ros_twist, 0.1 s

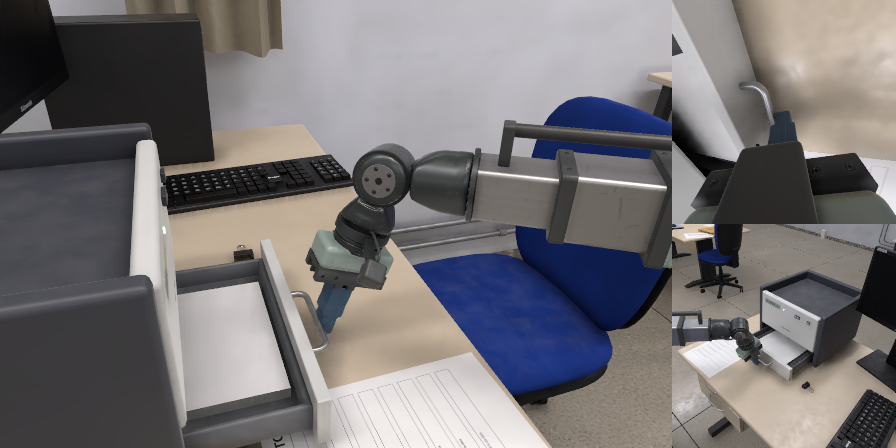R 420 593 774, 0 34 -94, -1 -94 -34, 0. Camera -90 747 1231, 82 -27 -50, -30 -95 2

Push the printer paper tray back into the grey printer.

twist: {linear: {x: -0.011, y: 0.202, z: 0.000}, angular: {x: 0.00, y: 0.00, z: 0.00}}
gripper: {position: 0.001}
